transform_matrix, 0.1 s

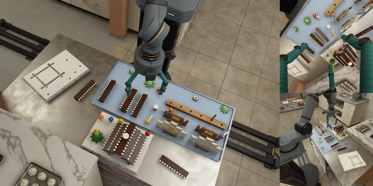R 572 152 232, 0 0 -100, 0 100 0, 128. Base. Camera 1064 289 1008, -50 -15 -85, -42 91 8
matrix: -1.000 0.000 0.000 0.572 0.000 1.000 0.000 0.152 0.000 0.000 -1.000 0.232; gripper: 0.128
base: 0.000 0.000 0.000

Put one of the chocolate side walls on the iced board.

matrix: -1.000 0.000 0.000 0.572 0.000 1.000 0.000 0.151 0.000 0.000 -1.000 0.232
base: 0.000 0.053 0.000
